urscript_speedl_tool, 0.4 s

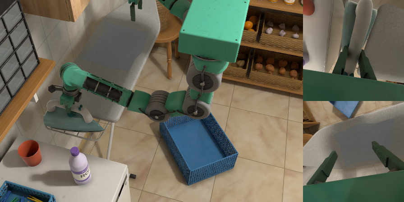R -82 1125 1606, 0 100 0, -29 0 -96, 104. L -371 1229 1018, -20 98 7, 29 -1 96, 29. Base. Camera 2218, 0 76 65, 100 0 0

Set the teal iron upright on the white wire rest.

speedl(in_tool([0.000, 0.000, 0.000, 0.00, 0.00, 0.00]), a=5) # right
rq_move(0) # right
speedl(in_tool([-0.007, -0.002, 0.035, 0.00, 0.00, 0.00]), a=5) # left
rq_move(255) # left
set_base([0.000, 0.000, 0.000])
